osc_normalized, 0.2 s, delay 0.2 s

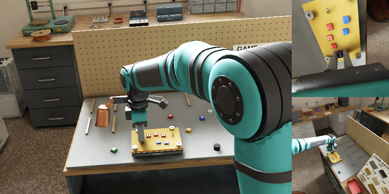R 763 -17 788, 0 0 -100, -92 39 0, 18. Base. Camera -30 287 1412, 81 -34 -49, -42 -91 -6

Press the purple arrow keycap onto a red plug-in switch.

[0.006, -0.001, 0.001, 0.000, 0.000, 0.000, 0.69, 0.000, 0.000, 0.000]
